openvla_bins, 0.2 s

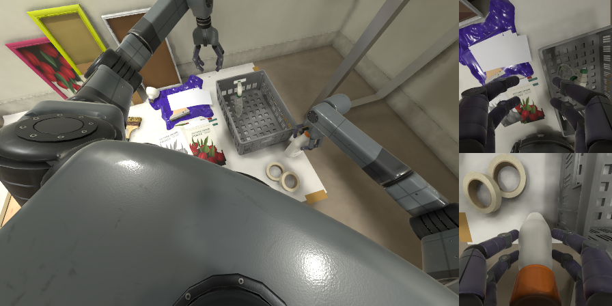R 389 -65 813, 0 40 92, -32 -87 38, 56, tips 22 -38 176, 22 37 176, -22 38 176, -22 -38 176. L -102 -451 789, 1 42 91, 100 0 -1, 59, tips 23 39 176, 22 -39 175, -22 -39 176, -22 39 176. Camera 879, 0 -40 -92

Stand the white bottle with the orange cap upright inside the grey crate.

128 128 128 128 128 128 66 128 131 126 128 122 126 128 122 126 128 134 126 109 123 124 131 127 129 100 128 128 128 128 128 128 128 128 128 128 128 128
